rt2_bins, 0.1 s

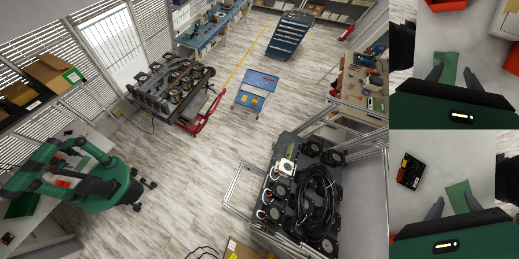R 448 -66 951, 0 0 -100, -100 -5 0, 59. L 442 80 951, 0 0 -100, 100 4 0, 58. Base. Camera -977 -395 2426, 27 -40 -88, -85 -53 -2

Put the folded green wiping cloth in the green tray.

0 129 128 124 128 128 130 118 128 128 124 128 128 130 120 128 128 128
